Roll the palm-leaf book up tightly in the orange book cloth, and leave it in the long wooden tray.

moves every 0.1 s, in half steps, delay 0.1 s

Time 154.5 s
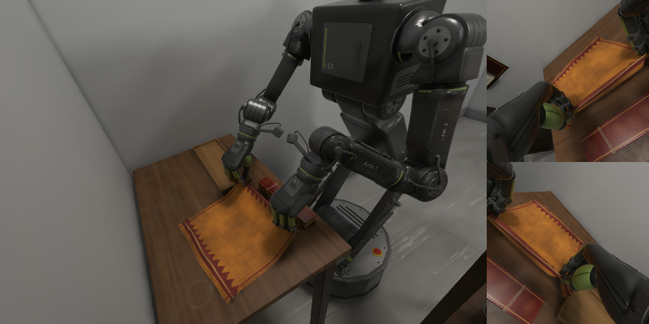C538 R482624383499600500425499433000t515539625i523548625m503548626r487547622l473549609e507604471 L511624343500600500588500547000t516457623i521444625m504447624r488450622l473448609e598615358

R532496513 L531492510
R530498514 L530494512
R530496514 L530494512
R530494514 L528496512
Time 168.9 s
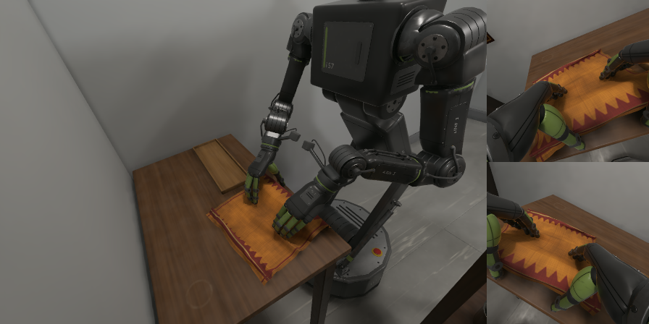C538 R502637381516595474417499445096t515488623i521606624m504606625r487607621l472604602e526614481 L516636356483595525583500555096t515513623i521394624m504393625r487393621l473397603e616617369

Rr499500500
hold
Lr500502501
Rr499500501
hold
hold
hold
hold
hold
Rr500499500
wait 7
Lt500499500
Lr499503501
hold
Rr499499500
L500502502
Lr499502500
hold
hold
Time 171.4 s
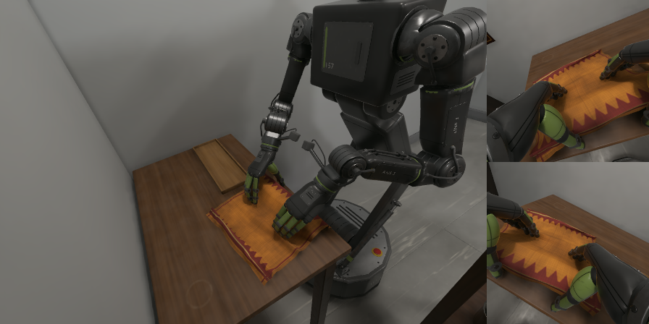C538 R501637381516595474417499445096t515488623i521606624m504606625r488607621l472604602e525614481 L516637356482595525583501556096t515512623i521394624m504393625r487393621l472397603e616617369

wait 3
R504502503 L502500502
R505500503r499499501 L505500505
R509500506 L511500508r500502501
R513502509 L513500509
R513502509 L513500509r500503502
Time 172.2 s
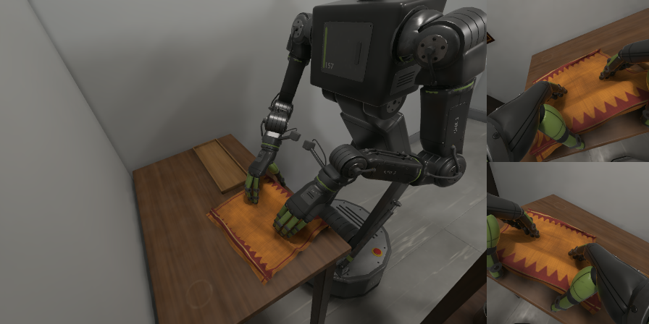C538 R502637382516595474417499445096t515488623i521606624m504607625r487609621l472604602e526614481 L517637356483595525583500555096t515512623i521394624m504393625r487392621l472397603e617616370

R511500508r500496501 L513500509
R509500506 L509500508r499504502
R505502505r500496501 L505502505
Rr500496501 Lr499505501
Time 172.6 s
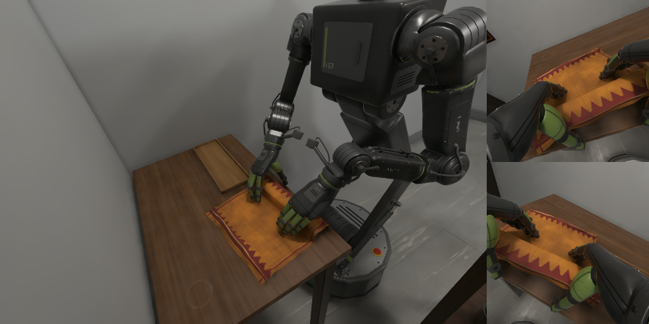C538 R504637383516595474417499445096t515488623i521606624m504607625r487608621l472604602e527615482 L519636358482595525583501556096t515512623i521394624m504393625r488392622l472397603e619616371

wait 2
Rr499496501
Lt500501500r500505501
hold
R502500500r499496501 L502500502
R502496500 L502496502r499505501
R502492500r499496501 L500492500
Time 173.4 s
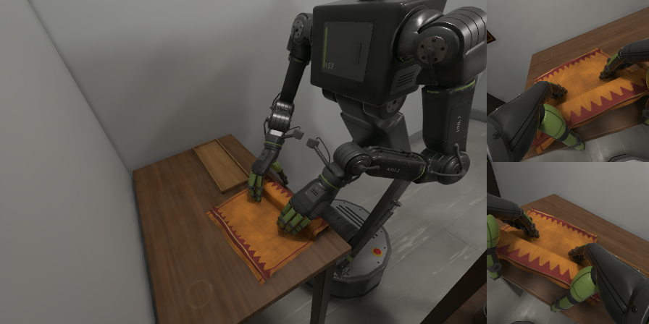C538 R505637383516595474417499445096t515488623i521606624m504607625r487607621l472604602e527615483 L520637358482595525583501555096t515513623i521394624m504393625r488393622l472397603e620616371

R500490500501502496500 L500490500
R498490500r500501500 L502492502r500498500
R496492499500500500500r501503499 L504494503r501496499
R496496499 L505496505
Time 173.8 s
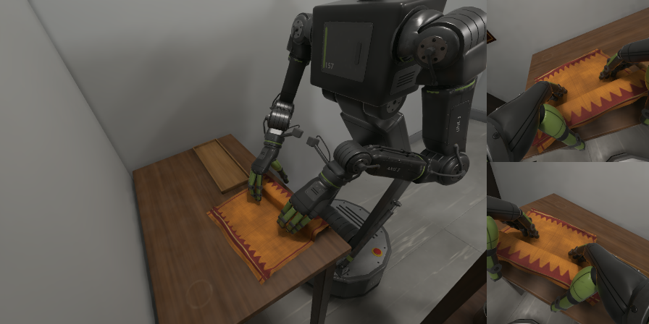C538 R505636383518595474416501445096t515488623i521606624m504607625r487604622l472604602e527615482 L520635358483595526583500556096t515513623i521394624m504393625r487397622l472397603e619616371

R496498499
Rr500501500 L502498502r500499500
R500498502
hold
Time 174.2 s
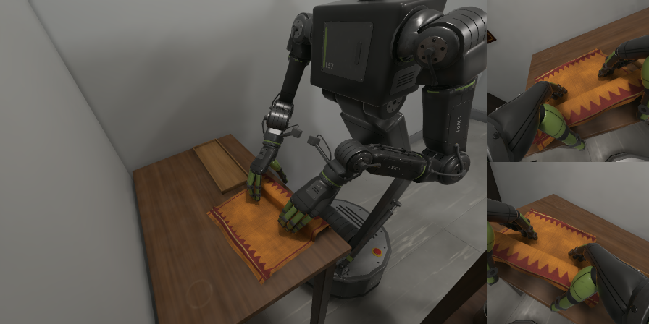C538 R504636383517595475416501445096t515488623i521606624m504607625r487607621l472604602e526614481 L521635358483595526583500556096t515513623i521394624m504393625r488393622l472397603e620616371

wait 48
Rt500506501i500495501m500496500r500496500l500498501 L502496502t500496501i500505501m500504500r500504500l500503502
R500496500t500510501i500491501m500495500r500495500l500497502 Lt500495501i500510501m500506500r500505500l500504502
Rt500510501m500495500r500495500 Lt500494501i500509501l500504502
Rt500508500i500494500m500495500r500495500 Lt500493500i500507500m500506500r500505500l500504502
R502498502t500507500i500494500m500495500r500495500l500497501 Lt500493500i500506500m500506500r500505500l500505502
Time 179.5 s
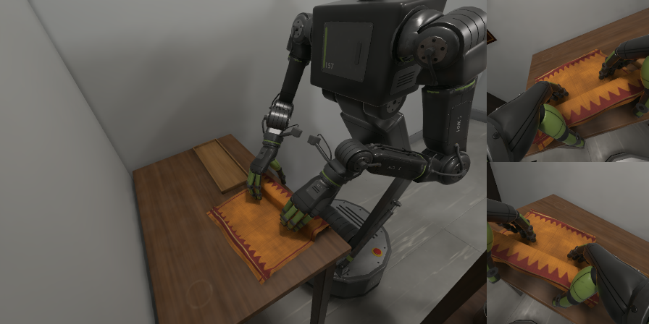C538 R504635383517595475416501445088t515497624i521598625m504602625r487602622l472602604e526614481 L521635358483595526583500556092t515508624i521403625m504399625r488398622l473402606e620616371

Rt500507500i500494500m500495500r500495500l500497502 Lt500494500i500506500m500506500r500505500l499505502
Rt500507500i500494500m500495500r500495500l500498501 Lt500493500i500506500m500506500r500505500
Rt500507500i500494500m500495500r500495500 L500496500t500493500i500506500m500506500r500505500l500507502
Rt500507500i500494500m500495500r500495500 Lt500493500i500506500m499505500r500505500l500508501
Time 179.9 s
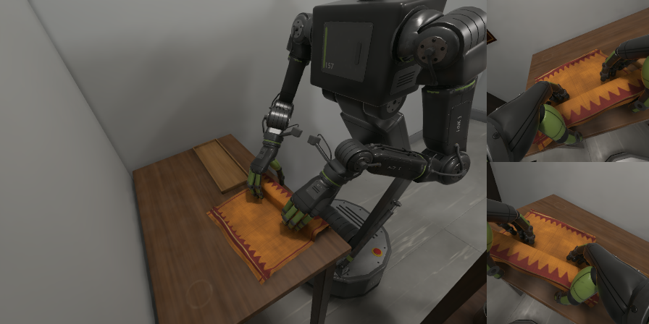C538 R504635383517595475416501445073t515505624i521591625m504596625r488596622l472599605e526614481 L521635358483595526583500556077t515500624i521410625m505405625r488404622l472408608e620616371

Rt500506500i500494500m500495500r500495500l500499501 Lt500494500i500506500m499505500r500505500l500507501
Rt500505500i500494500m500495500r500495500 Lt500494500i500506500m500505500r500505500l500505500
Rt500504500i500494500m500495500r500495500l500497501 Lt500494500i500505500m500505500r500505500l500504500
Rt500503500i500495500m500495500r500495500l500495502 Lt500495500i500505500m500505500r500505500l500504500
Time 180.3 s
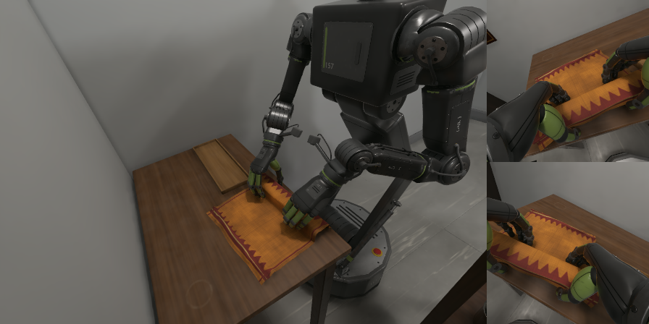C538 R504635383517595475416501445059t515512624i521583625m504590625r488590621l472597606e526614481 L521634358483595526583500556062t515492624i521418625m504412625r488410622l472416609e620616371

Rt500503500i500495500m500495500r500495500l500495502 Lt500495500i500505500m500505500r500505500l500504500
Rt500503500i500495500m500495500r500495500l500494501 Lt500496500i500505500m500505500r500505500l500504500
Ri500495500m500495500r500495500l500495501 Lt500496500i500505500m500505500r500505500l500504500
Rt500503500i500496500m500495500r500495500l500497500 Lt500496500i500504500m500505500r500505500l500504500
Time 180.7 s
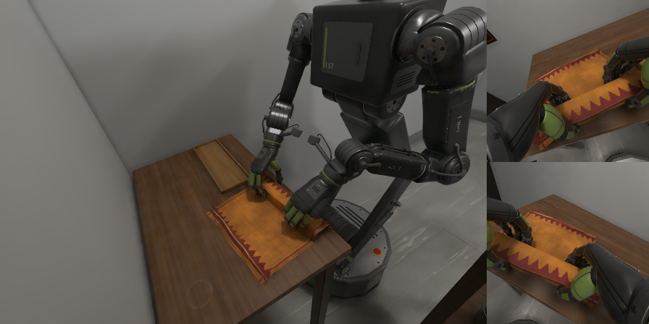C538 R504635383517595475416501445050t515515624i521577625m504584625r488584621l473589609e526614481 L521634358483595526583500556050t515486624i521424625m504418625r488416622l473422609e620616371

Rt500498500i500495500m500495500r500495500l499501499 Li500504500m500505500r500505500l500504500
Rm500495500r500495500 Lt500496500i500505500m500505500r500505500l500505500
Ri500495500m500495500r500495500l499503498 Lm500504500r500505500
Ri500495500m500495500r500495500l499504498 Lt500499500i500505500m500504500r500505500l500505500
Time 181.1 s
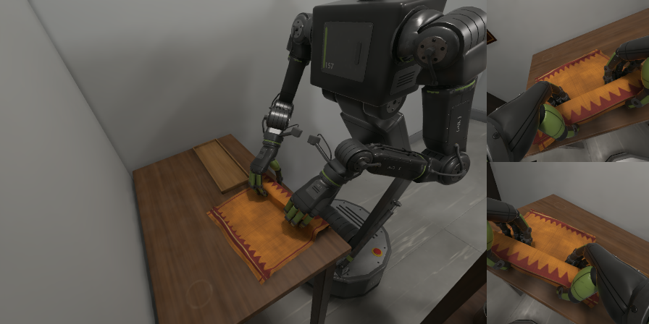C538 R504635383517595475416501445048t515514624i521574625m504578625r488578622l474583611e526614481 L521634358483595526583500556045t515485624i521425625m504424625r488422622l473426609e620616371

Ri500495500m500495500r500495500l499508498 Lt500499500i500506500m500504500r500505500l500505500
Ri500494500m500495500r500495500 Li500506500m500505500r500505500l500505500
Ri500493499m499495500r500495500 Lt500498500i500507500m500505500r500505500l500505500
Ri500493499m499495500r500495500 Li500507499m500505500r500505500l500506500
